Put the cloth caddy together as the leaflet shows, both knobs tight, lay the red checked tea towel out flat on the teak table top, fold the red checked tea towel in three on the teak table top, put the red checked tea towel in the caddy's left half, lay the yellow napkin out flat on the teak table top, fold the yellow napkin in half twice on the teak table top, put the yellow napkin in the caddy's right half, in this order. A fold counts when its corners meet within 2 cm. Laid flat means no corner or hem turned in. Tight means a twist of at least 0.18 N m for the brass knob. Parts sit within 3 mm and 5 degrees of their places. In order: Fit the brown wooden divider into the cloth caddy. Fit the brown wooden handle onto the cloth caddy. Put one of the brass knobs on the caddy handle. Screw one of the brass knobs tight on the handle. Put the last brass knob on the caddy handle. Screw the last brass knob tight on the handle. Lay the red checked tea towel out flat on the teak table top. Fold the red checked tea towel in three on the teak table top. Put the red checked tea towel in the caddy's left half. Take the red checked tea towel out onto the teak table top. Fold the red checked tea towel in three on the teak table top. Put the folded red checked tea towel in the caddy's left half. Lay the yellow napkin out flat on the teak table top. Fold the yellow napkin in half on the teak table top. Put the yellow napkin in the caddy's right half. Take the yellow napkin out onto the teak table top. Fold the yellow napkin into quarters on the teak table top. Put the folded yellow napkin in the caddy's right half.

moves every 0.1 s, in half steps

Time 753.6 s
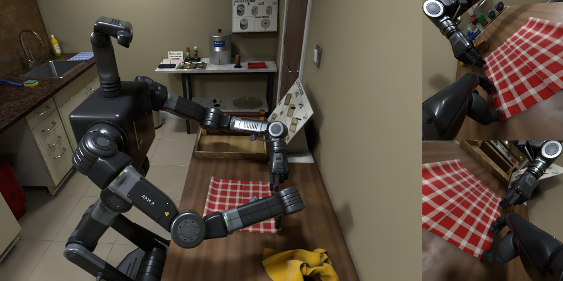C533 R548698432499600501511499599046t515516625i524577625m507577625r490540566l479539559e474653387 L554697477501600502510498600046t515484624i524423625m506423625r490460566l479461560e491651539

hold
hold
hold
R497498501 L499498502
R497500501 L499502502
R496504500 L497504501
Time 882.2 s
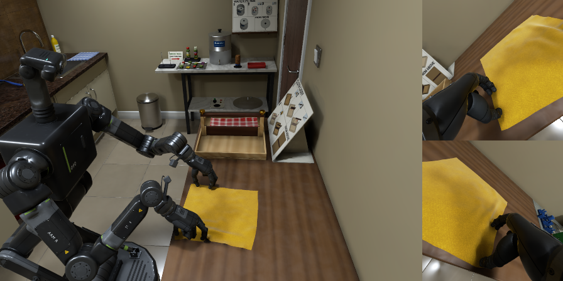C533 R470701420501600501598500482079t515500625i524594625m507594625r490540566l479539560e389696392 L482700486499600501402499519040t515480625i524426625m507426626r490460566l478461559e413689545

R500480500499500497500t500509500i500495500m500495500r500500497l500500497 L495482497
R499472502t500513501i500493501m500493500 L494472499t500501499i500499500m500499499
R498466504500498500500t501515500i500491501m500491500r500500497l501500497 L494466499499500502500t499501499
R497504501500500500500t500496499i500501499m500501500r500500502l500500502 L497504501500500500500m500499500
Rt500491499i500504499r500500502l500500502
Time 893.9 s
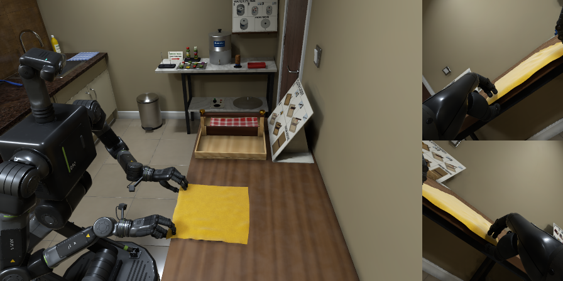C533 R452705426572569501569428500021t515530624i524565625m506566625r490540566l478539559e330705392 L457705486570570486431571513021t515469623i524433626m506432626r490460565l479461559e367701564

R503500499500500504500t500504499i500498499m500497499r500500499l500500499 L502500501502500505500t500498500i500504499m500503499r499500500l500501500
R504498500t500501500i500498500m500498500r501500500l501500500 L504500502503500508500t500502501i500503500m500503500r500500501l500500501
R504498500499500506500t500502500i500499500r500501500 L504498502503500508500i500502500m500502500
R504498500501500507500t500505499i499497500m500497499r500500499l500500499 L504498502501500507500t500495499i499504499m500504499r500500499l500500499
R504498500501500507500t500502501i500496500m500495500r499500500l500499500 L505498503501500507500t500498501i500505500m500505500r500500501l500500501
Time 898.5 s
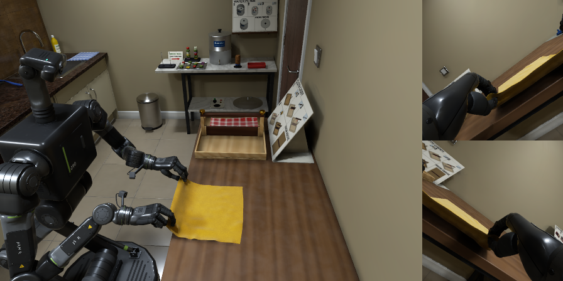C533 R455691425566575501575434499000t516545621i523555624m506555623r490543556l478542551e346704383 L460691486563577488424564514000t515455622i524444625m505445624r490457556l478458551e377700562

R520470497501500521500 L521472495504502518500
R520470497501500521500 L522474496503500520500
R522474496501500521500 L524474497505500521500
R522476496501500521500t501507498 L524476497505500521500
R524478497501500523500 L524478497504500522500
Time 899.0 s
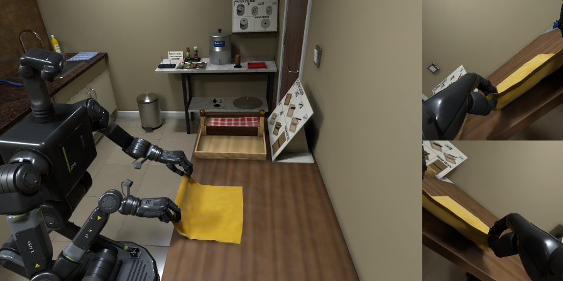C533 R459685424552585501585448499000t516545621i523556624m506555623r490543556l478542551e364702381 L466685485549587491415550517000t515455622i524444625m505445624r490457556l478458551e392697557

R523480499501500523500 L524480497504500522500
R523482499502500522500t501507497i499494498 L522484496502500522500
R520486497501500519500m500495498 L520486497503500520500
R515488497501500516500t501507497 L514490498503500515500
R512490499501500512500 L510490498502502510500
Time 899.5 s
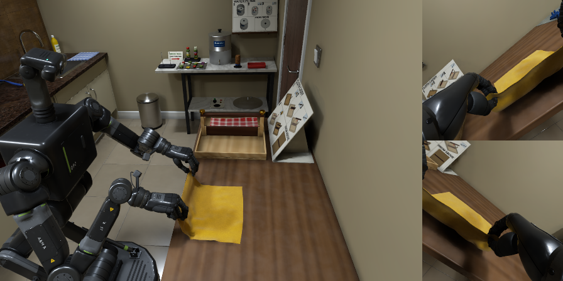C533 R464682424536593502593464499000t516546621i523556625m506555624r490543556l478542551e379698384 L470682484533594493408534518000t515454622i524444625m505445624r490457556l478458551e404693550

hold
L500496500499500502500
hold
hold
hold
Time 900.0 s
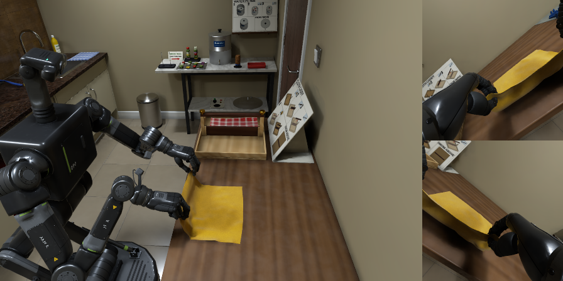C533 R465682424534594502594466499000t516546621i523556625m506555624r490543556l478542551e381697384 L471682484531595493407531518000t515454622i524444625m505445624r490457556l478458551e405693550

hold
hold
R497498501 L500500500
R496498500
hold
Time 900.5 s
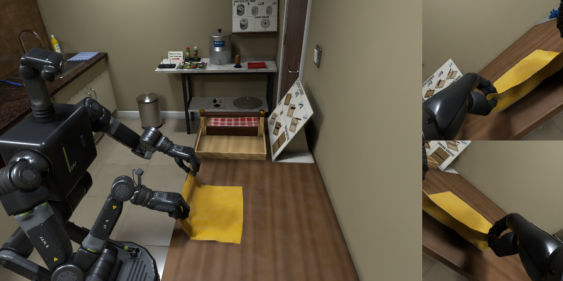C533 R464682424534594502594466499000t516546621i523556625m506555624r490543556l478542551e381697384 L471682484531595493407531518000t515454622i524444625m505445624r490457556l478458551e405693550

hold
hold
hold
hold
hold
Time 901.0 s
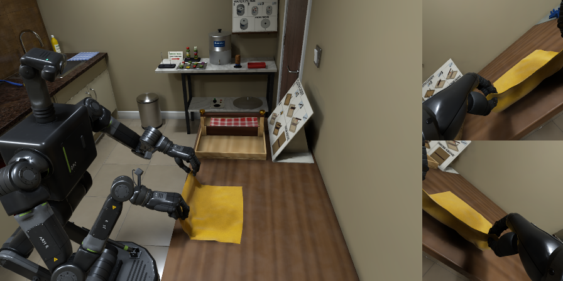C533 R464682424534594502594466499000t516546621i523556625m506555624r490543556l478542551e381697384 L471682484531595493407531518000t515454622i524444625m505445624r490457556l478458551e405693550

B503500500
B513500500
B526500500
B535500500
B534500500
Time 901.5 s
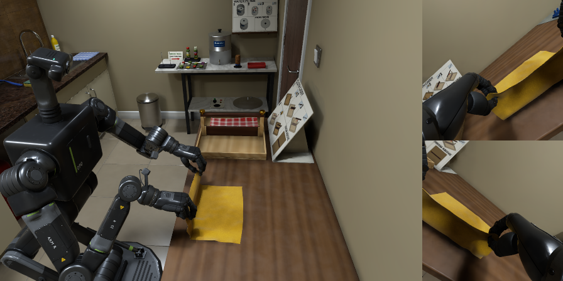C533 R473682423534594502594466499000t516546621i523556625m506555624r490543556l478542551e391697383 L480681483531595493407532518000t515454622i524444625m505445624r490457556l478458551e415693549

B521500500
hold
hold
hold
hold
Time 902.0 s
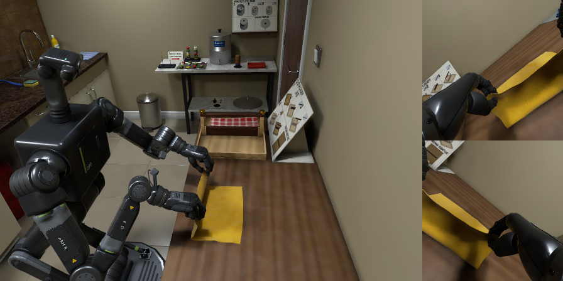C533 R478681423535594502594465499000t516546621i523556625m506554624r490543556l478542551e396697382 L485681483531595493407532518000t515454622i524444625m505445624r490457556l478458551e420693548

hold
hold
hold
hold
hold
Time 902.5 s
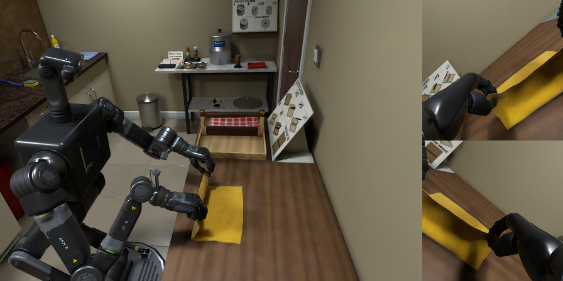C533 R479682422534594502594466499000t516546621i523556625m506554624r490543556l478542551e396697383 L486682482531595493407531518000t515454622i524444625m505445624r490457556l478458551e420693548

hold
hold
hold
hold
hold
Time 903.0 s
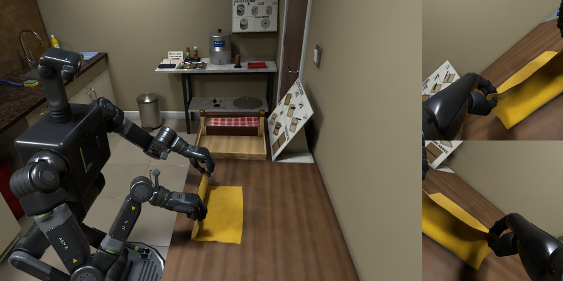C533 R479682422534594502594466499000t516546621i523556625m506554624r490543556l478542551e396697383 L486682482531595493407531518000t515454622i524444625m505445624r490457556l478458551e420693548

hold
hold
hold
R500498500500500504500 L500496500500500504500
R502496501501500507500 L502494501501500507500
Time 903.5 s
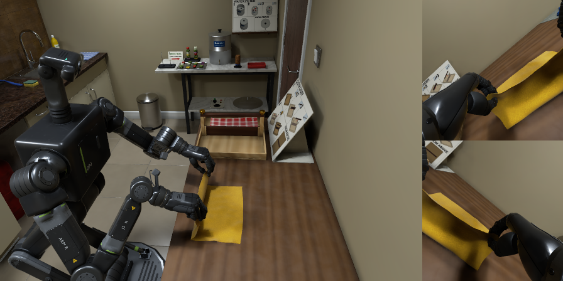C533 R479682422533594502594467499000t516546621i523556625m506554624r490543556l478542551e396697383 L486682482530595493407531518000t515454622i524444625m505445624r490457556l478458551e420693548

R504496500502500513500 L504492500502500513500
R505496498502500517500 L507492499502500517500
R508494497502500522500 L508492497502502522500
R511492497501500523500 L510494498503502524500
R513494498502500526500 L513494498503502524500
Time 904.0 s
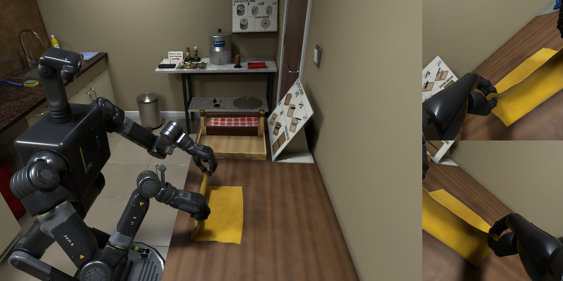C533 R481681422518598504598482498000t516546621i523556625m506554624r490543556l478542551e405694385 L488681482515599495403515519000t515454622i524444625m505445624r490457556l478458551e427689543

R515496497502500526500 L513494496503502524500
R515496497503500524500i499493498 L515494497503502524500
R518496496501500523500 L518496496503502524500
R520500497501498523500 L520500497505500525500
R522504496503498524500t500508497 L522504496503500524500
